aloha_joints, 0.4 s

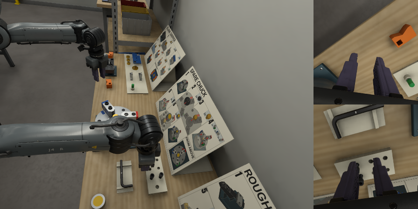R joints 8 0 -9 78 -2 -83 13, 479 -180 94, 6 0 -100, 3 100 0, 27. L joints -20 -11 24 113 -58 -92 -11, 276 278 132, 0 0 -100, 67 74 0, 30. Torso joints 699. Base. Camera 404 -433 663, 20 68 -70, 98 -13 15
[-0.341, -0.188, 0.420, 1.971, -1.010, -1.597, -0.186, 0.32, 0.131, -0.008, -0.155, 1.367, -0.041, -1.442, 0.223, 0.29, 0.699, 0.000, 0.000, 0.000]

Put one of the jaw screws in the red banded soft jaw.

[-0.340, -0.190, 0.422, 1.971, -1.010, -1.598, -0.188, 0.32, 0.226, 0.004, -0.088, 1.200, -0.106, -1.358, 0.142, 0.29, 0.699, 0.000, 0.000, 0.000]
